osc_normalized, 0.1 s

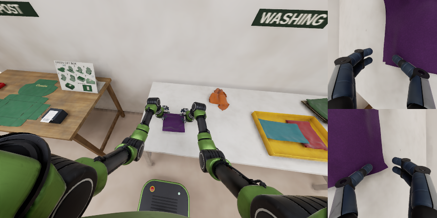R 688 -74 52, 57 38 -73, 78 1 62, 45, tips 0 -32 145, 12 30 146, -12 30 146. L 692 71 55, 58 -37 -73, -79 -1 -62, 44, tips 0 31 145, 12 -30 147, -12 -30 147. Base. Head 8 52. Camera 110 11 861, 61 9 -79, 14 -99 0

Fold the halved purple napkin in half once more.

[-0.018, -0.007, 0.028, -0.025, -0.028, 0.014, 0.36, 0.000, 0.019, -0.006, 0.000, -0.024, 0.001, 0.000, -0.021, 0.000, -0.015, 0.005, 0.030, 0.016, -0.013, -0.027, 0.33, 0.000, 0.000, 0.000, 0.000, 0.000, 0.000, 0.000, 0.000, 0.000, 0.000, 0.000, 0.000, 0.000, 0.000]
